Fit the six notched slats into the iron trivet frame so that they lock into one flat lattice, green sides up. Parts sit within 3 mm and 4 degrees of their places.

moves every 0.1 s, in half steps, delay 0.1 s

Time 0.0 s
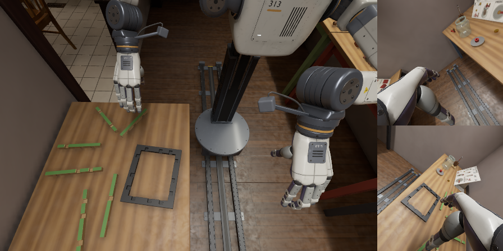C559 R464610348500600500500500400096t515488623i521606624m504606625r487607622l472604602e472497421 L560601280500600500500500600096t515512623i521394624m504394625r487393622l472396602e638569330

hold
B500500499
B502500495
B503500490
B505500484
B507500479
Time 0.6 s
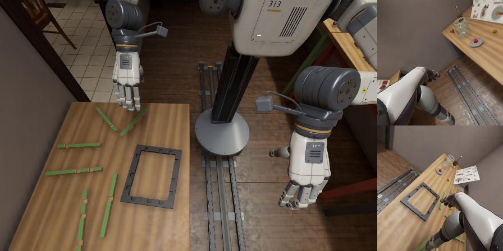C559 R463610349500600500499500400096t515488623i521606624m504606625r487607622l472604602e471497422 L558601279500600500501500600096t515512623i521394624m504394625r487393622l472396602e637569329

B509500474
B511501469
B513501464
B516501460
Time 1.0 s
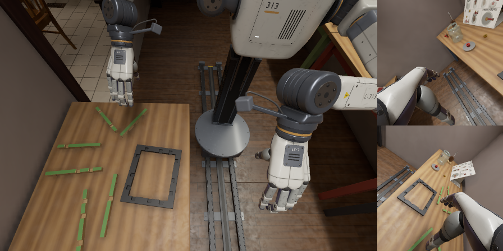C559 R456610356500600500490500401096t515488623i521606624m504606625r487607622l472604602e471497428 L544601278500600500510500599096t515512623i521394624m504394625r487393622l472396602e625569318

B518502455
B521504450
B524505446
B527506442
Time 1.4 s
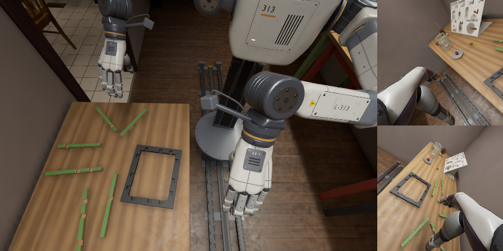C559 R447610366500600500476500403096t515488623i521606624m504606625r487607622l472604602e472497435 L523601276500600500524500597096t515512623i521394624m504394625r487393622l472396602e609569304

B529508439
B532510435
B535513432
B538517429
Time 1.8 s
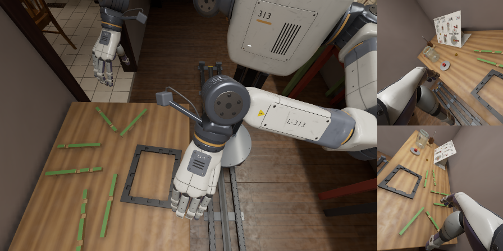C559 R439610378500600500458500409096t515488623i521606624m504606625r487607622l472604602e478497442 L497601275500600500542500591096t515512623i521394624m504394625r487393622l472396602e586569286

B540520426
B541524423
B542528420
B544532418
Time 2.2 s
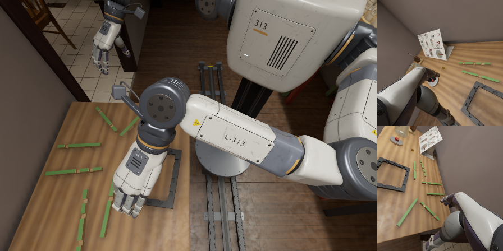C559 R437610391500600500439500421096t515488623i521606624m504606625r487607622l472604602e490497444 L470601277500600500561500579096t515512623i521394624m504394625r487393622l472396602e559569267

B544536417
B542540416
B540544415
B539548414
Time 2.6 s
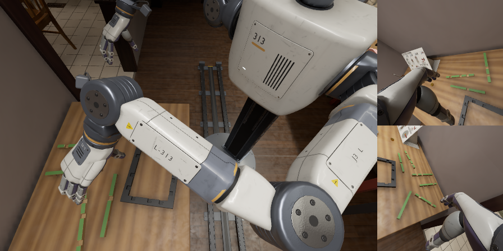C559 R441610400500600500423500436096t515488623i521606624m504606625r487607622l472604602e503497441 L449601283500600500577500564096t515512623i521394624m504394625r487393622l472396602e538569255

B537551413
B533553414
B529556413
B525557413
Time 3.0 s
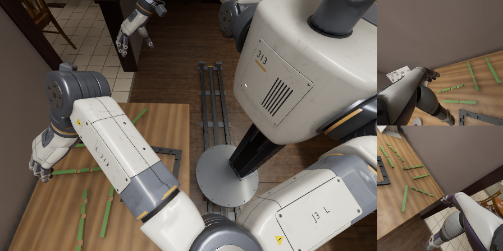C559 R458610409500600500408500462096t515488623i521606624m504606625r487607622l472604602e532497428 L431601294500600500592500538096t515512623i521394624m504394625r487393622l472396602e505569240

B522557415
B517556416
B512556418
B509554420
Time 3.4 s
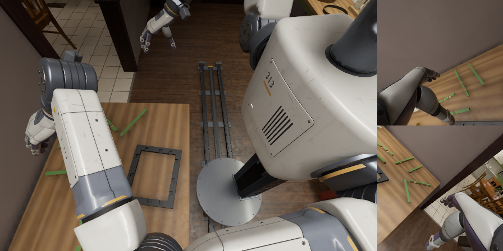C559 R482610411500600500401500487096t515488623i521606624m504606625r487607622l472604602e558497412 L426601307500600500599500513096t515512623i521394624m504394625r487393622l472396602e485569237

B506552422
B502550423
B499546426
B496542429
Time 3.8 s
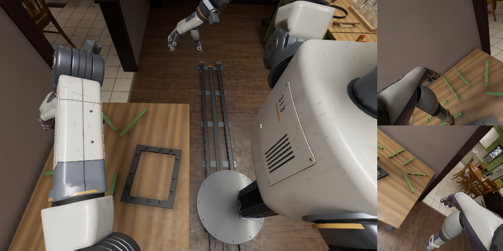C559 R505610410500600500400500507096t515488623i521606624m504606625r487607622l472604602e578497397 L429601319500600500600500493096t515512623i521394624m504394625r487393622l472396602e474569238

B494539433
B494536435
B493532439
B491528443
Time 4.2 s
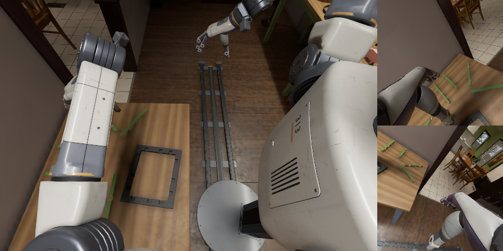C559 R536610404500600500405500530096t515488623i521606624m504606625r487607622l472604602e605497373 L441601334500600500595500470096t515512623i521394624m504394625r487393622l472396602e465569245

B491525447
B492522452
B492519456
B492516460
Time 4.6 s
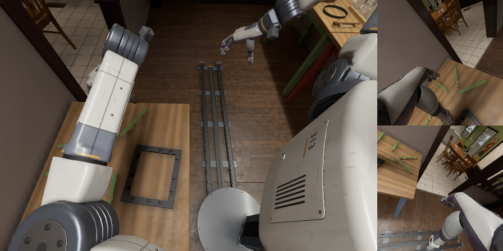C559 R557610399500600500410500544096t515488623i521606624m504606625r487607622l472604602e621497358 L453601344500600500590500455096t515512623i521394624m504394625r487393622l472396602e463569252

B493513465
B494510470
B495508475
B496507481
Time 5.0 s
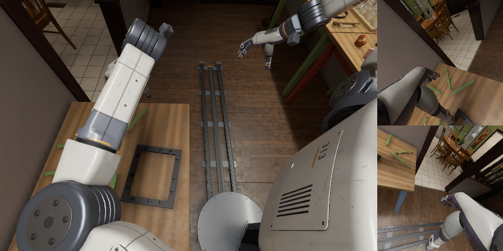C559 R572610394500600500415500553096t515488623i521606624m504606625r487607622l472604602e630497348 L463601350500600500585500447096t515512623i521394624m504394625r487393622l472396602e464569258

B497505486
B498503491
B499501495
hold
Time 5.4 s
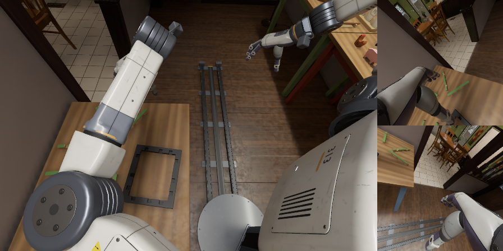C559 R577610392500600500418500557096t515488623i521606624m504606625r487607622l472604602e633497345 L466601352500600500582500443096t515512623i521394624m504394625r487393622l472396602e464569259

hold
hold
hold
hold
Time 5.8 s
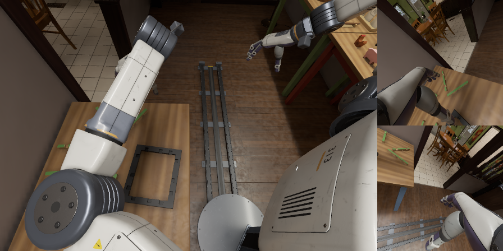C559 R577610393500600500418500557096t515488623i521606624m504606625r487607622l472604602e633497345 L466601353500600500582500443096t515512623i521394624m504394625r487393622l472396602e464569260

hold
hold
E505500
E523500
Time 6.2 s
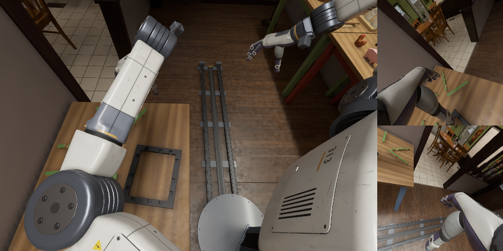C559 R578610392500600500418500557096t515488623i521606624m504606625r487607622l472604602e633497345 L467601353500600500582500443096t515512623i521394624m504394625r487393622l472396602e464569259

E553501
E587501
E616501
E635501
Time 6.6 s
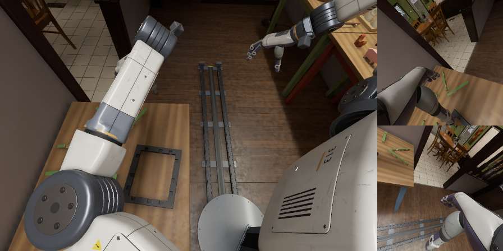C559 R578610392500600500418500557096t515488623i521606624m504606625r487607622l472604602e633497345 L467601353500600500582500443096t515512623i521394624m504394625r487393622l472396602e464569259

E640502
E632502
E611501
E579501
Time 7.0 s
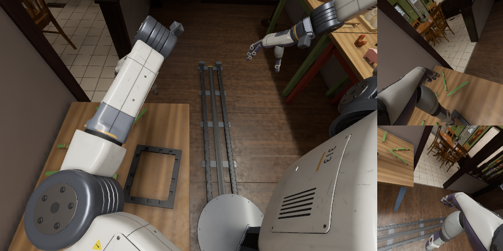C559 R578610392500600500418500557096t515488623i521606624m504606625r487607622l472604602e633497345 L466601353500600500582500443096t515512623i521394624m504394625r487393622l472396602e464569259

E545500
hold
hold
hold
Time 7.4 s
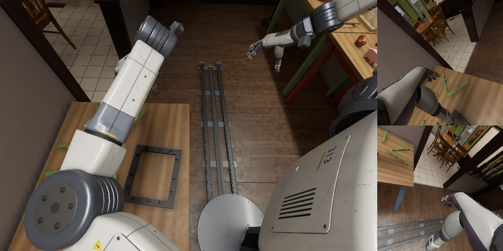C559 R578610392500600500418500557096t515488623i521606624m504606625r487607622l472604602e633497345 L467601353500600500582500443096t515512623i521394624m504394625r487393622l472396602e464569259

hold
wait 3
Li501500500r500505501
Lm501500500r500528499l501515506
Li502500500m502500500r501560478l505546502
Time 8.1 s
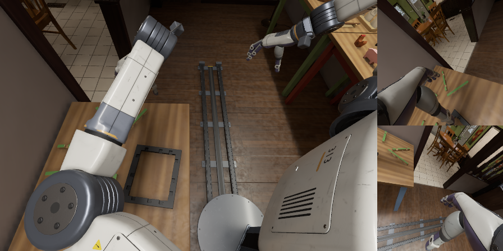C559 R578610392500600500418500557096t515488623i521606624m504606625r487607622l472604602e633497345 L467601353500600500582500443096t515512623i522395624m504394625r487403623l472399604e464569259

Lr502558452l507563477
Lr504532448l506546454
Lr502507468l503516460
Ll501500482
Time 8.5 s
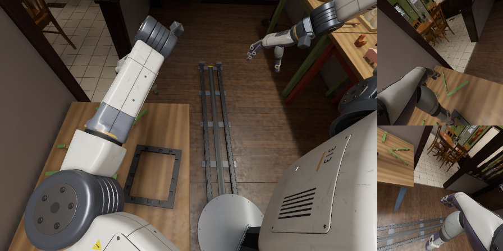C559 R578610392500600500418500557096t515488623i521606624m504606625r487607622l472604602e633497345 L467601353500600500582500443096t515512623i523394624m506394625r490460569l478462567e464569259

Lr500500498l500498495
L496502491500506500500t500491501i500512501m500509500r500500499l501500496
L486504469500518500500t500488501i500515501m500512500
L469510441500532500500t500486501i501513500m500512500
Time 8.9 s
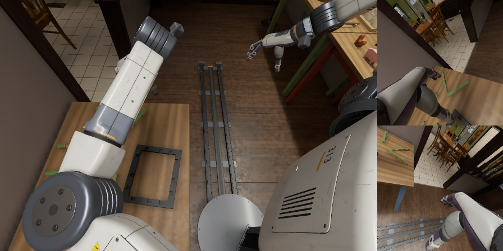C559 R578610393500600500418500557096t515488623i521606624m504606625r487607622l472604602e633497345 L466601350500600500579500439086t515504624i523406626m506402625r490460566l479461560e462570256

L455514417500544500500t500488500i501511500m500512500
L448518400500552500500t500487500i500512500m500512500
L448518396499556498500t500488500i500512500m500512500e461520361
L453520396499558498500t500489500i500512500m500512500e472518363
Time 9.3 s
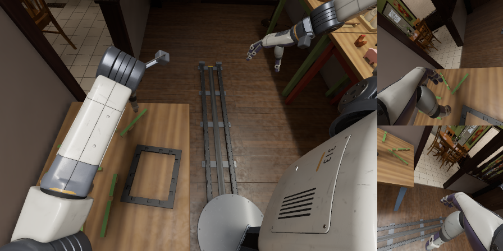C559 R577610392500600500418500557096t515488623i521606624m504606625r487607622l472604602e633497345 L456604332499600500555500416055t515489624i524420625m506417625r490460566l479461560e453575232

L454520398501558497500t500490500i500510500m500512500e485516368
L450524399502558499500t500491500i500505500m500510500
L446526401500558500500t500498500i500503500m500505500
L444532402500558500500t500497500m500503500
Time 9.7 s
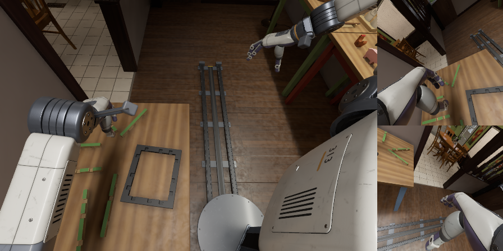C559 R578610392500600500418500557096t515488623i521606624m504606625r487607622l472604602e634497345 L446609312500600500517500401034t515478624i524429625m506430625r490460566l479461560e451578207

L443532404499558498500i500502500
L444536406499558498500t501491498i499505499m500505498r500499498l500500498
L447542407500558500500t500498500i500501500m500501500r500499500l499500500
L449548408500558500500i500499500m500499500l500500501
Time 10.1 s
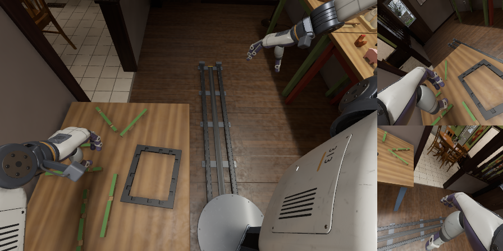C559 R578610392500600500418500557096t515488623i521606624m504606625r487607622l472604602e634497345 L435616292500600500477500403025t516473624i523433625m506433624r490460565l479461559e454582194

L449552408500558500500r500500501l500500501
L449556408498558501500
L451562412498558501500
L455570417498560501500e498510516
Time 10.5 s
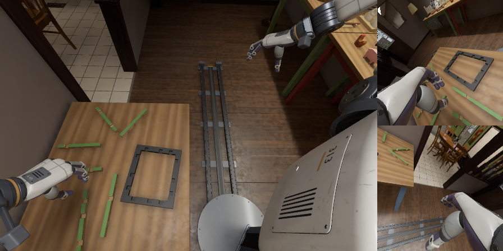C559 R578610392500600500418500557096t515488623i521606624m504606625r487607622l472604602e634497345 L425627274501600500441500419030t515476625i524431625m506431625r490459566l478461560e455585192

L457580422500560500500e496512527
L460588430500558500500e495516543
L466596440498558501500
L473598453499556503500
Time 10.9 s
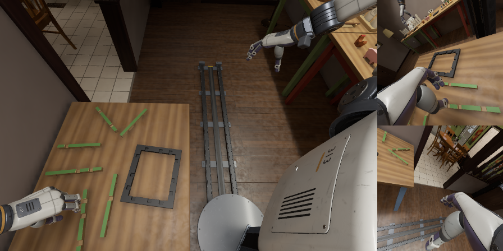C559 R577610392500600500418500557096t515488623i521606624m504606625r487607622l472604602e633497345 L417645259501600501414501448030t515476625i524431625m506431625r490459566l478461560e454588199

L481596469499552503500
L488586481498544501500
L495568493496534501500
L500544500497524503500
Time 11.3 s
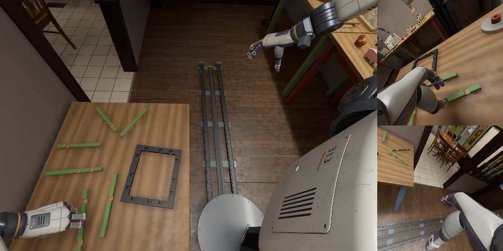C559 R577610392500600500418500557096t515488623i521606624m504606625r487607622l472604602e633497345 L414662254501600501403501477030t515476625i524431625m506431625r490459566l478461560e455593214

L501522502499514503500
hold
hold
hold
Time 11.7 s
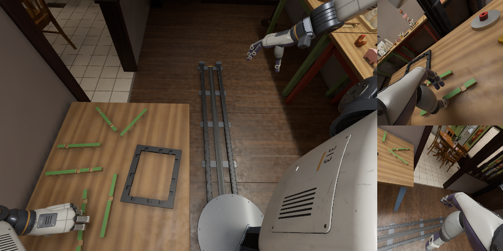C559 R578610392500600500418500557096t515488623i521606624m504606625r487607622l472604602e633497345 L414664255500600500401500483030t515476625i524431625m506431625r490459566l478461560e455594217

L499520498
L499538496t500498500
L499546496t500494499i500502500m500502500r500500499l500500499
L497540499t500496500i500504500m500504500r499500500l501500500
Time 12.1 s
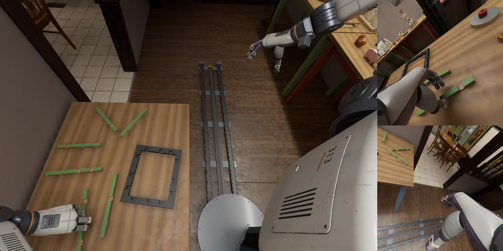C559 R578610392500600500418500557096t515488623i521606624m504606625r487607622l472604602e633497345 L414670254500600500402500483027t515474624i524431625m506431625r490459566l478461559e456596222

L498530501t500494499i500502500m500502500
L500518500t501487496i499506498m500505498r500500497l500499498
L500508500t500499500i500501500m500501500r501500500l500499500
Lt501494498i500505499m500504499r500500499l500500499
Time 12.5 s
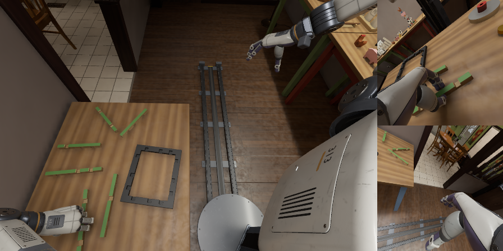C559 R578610393500600500418500557096t515488623i521606624m504606625r487607622l472604602e633497345 L414674254500600500402500483013t516464622i523436624m506436624r490459564l479460558e458597229

L500502500t501487495i499508498m500508497r500500498l500500498
Lt502478491i498512496m500512495l501500497
Lm500510496r500500497
Li499511497r500500497l501499498
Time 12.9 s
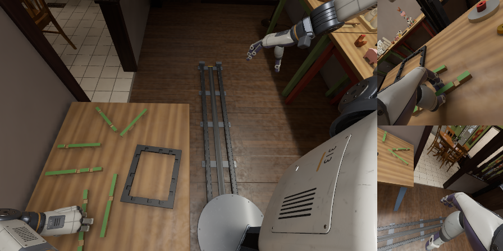C559 R577610392500600500418500557096t515488623i521606624m504606625r487607622l472604602e633497345 L414675254500600500402500483009t516462622i523438624m506439623r490460562l479460556e458597230

Li499512496l500500498
Lt502480492m499510496r500500497l500500498
L500498500i498512496m499511496l500500498
L500494500r500499497l500499498
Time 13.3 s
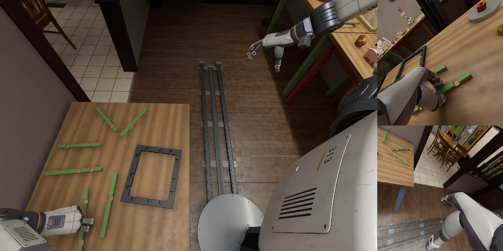C559 R578610392500600500418500557096t515488623i521606624m504606625r487607622l472604602e633497345 L414675254500600500402500483008t516462622i523439624m506439624r490460559l479460553e458597229

L500488500
L502476499
L502462499r499499499l500499499
L502448499
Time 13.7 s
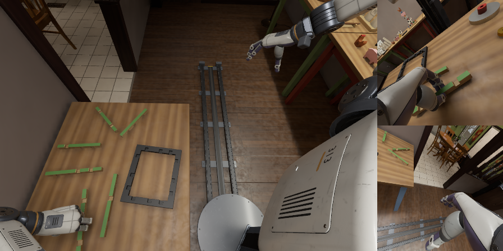C559 R577610392500600500418500557096t515488623i521606624m504606625r487607622l472604602e633497345 L414670254500600500401500483008t516462622i523439625m506439624r490459557l478459552e456596221

L502454499
L500474500r500498499
hold
hold
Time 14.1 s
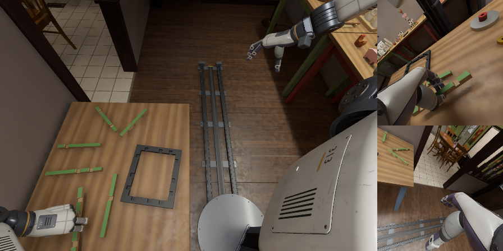C559 R578610392500600500418500557096t515488623i521606624m504606625r487607622l472604602e633497345 L414664254500600500402500483008t516462622i523439625m506439624r490457556l478458551e455594216

hold
B500500499
B502498489
B504495474
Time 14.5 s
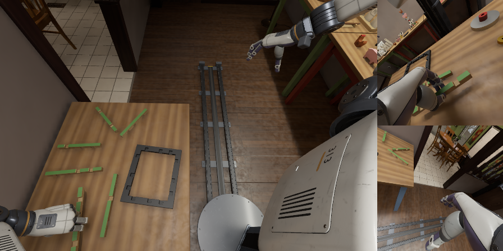C559 R579610392500600500418500558096t515488623i521606624m504606625r487607622l472604602e634497345 L414664256500600500401500484008t516462622i523439625m506439624r490457556l478458551e455594218

B505492464
B505493468
B503497483
hold
